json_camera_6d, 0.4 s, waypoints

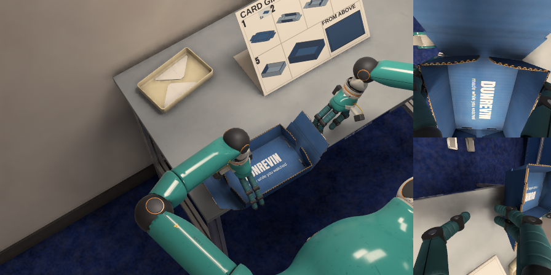R 359 -31 1848, -35 66 67, -80 17 -58, 43, tips 0 -30 146, 12 30 147, -12 29 146. L 100 125 1812, 10 49 87, -50 -73 47, 126, tips 0 99 128, 12 -98 132, -12 -97 132. Base. Camera 1676, -10 -49 -87
{"right": {"position": [0.359, -0.031, 1.848], "rotation": [0.498, 0.731, -0.467, -0.795, 0.171, -0.582], "gripper": 0.043, "thumb": [0.000, -0.030, 0.146], "index": [0.012, 0.030, 0.147], "middle": [-0.012, 0.029, 0.146]}, "left": {"position": [0.100, 0.125, 1.812], "rotation": [-0.861, 0.477, -0.173, -0.499, -0.731, 0.466], "gripper": 0.126, "thumb": [0.000, 0.099, 0.128], "index": [0.012, -0.098, 0.132], "middle": [-0.012, -0.097, 0.132]}, "base": [0.000, 0.000, 0.000]}

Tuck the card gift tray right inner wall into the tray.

{"right": {"position": [0.358, -0.031, 1.848], "rotation": [0.499, 0.734, -0.460, -0.793, 0.174, -0.583], "gripper": 0.043, "thumb": [0.000, -0.031, 0.145], "index": [0.012, 0.030, 0.147], "middle": [-0.012, 0.030, 0.146]}, "left": {"position": [0.100, 0.124, 1.811], "rotation": [-0.862, 0.478, -0.172, -0.497, -0.725, 0.478], "gripper": 0.126, "thumb": [0.000, 0.094, 0.133], "index": [0.012, -0.094, 0.135], "middle": [-0.012, -0.091, 0.136]}, "base": [0.000, 0.000, 0.000]}
